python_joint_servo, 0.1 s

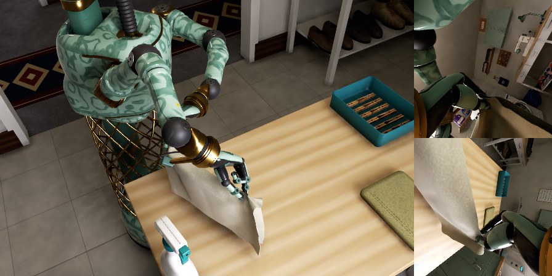R joints 139 10 -52 70 -109 64 31, 488 -408 978, 50 -47 -72, 47 85 -23, 0, tips 14 38 103, 13 51 105, 6 38 53. L joints 92 -21 88 61 10 -21 -117, 287 -320 976, 3 -83 -55, 41 51 -76, 0, tips 8 -33 105, 14 -42 105, 5 -38 53. Torso joints 566. Camera 591 -831 1626, -25 63 -73, 95 31 -6
right.servo_j([2.431, 0.167, -0.914, 1.214, -1.898, 1.119, 0.533])
right.gripper.move(0.000)
right.move_thumb(0.014, 0.038, 0.103)
right.move_index(0.013, 0.051, 0.105)
right.move_middle(0.006, 0.038, 0.053)
left.servo_j([1.610, -0.367, 1.534, 1.062, 0.168, -0.370, -2.049])
left.gripper.move(0.000)
left.move_thumb(0.008, -0.033, 0.105)
left.move_index(0.014, -0.042, 0.105)
left.move_middle(0.005, -0.038, 0.053)
torso.move(0.566)

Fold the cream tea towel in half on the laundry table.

right.move_thumb(0.013, 0.040, 0.102)
right.move_index(0.014, 0.047, 0.103)
left.move_thumb(0.013, -0.047, 0.101)
left.move_index(0.015, -0.031, 0.101)
left.move_middle(0.005, -0.037, 0.053)
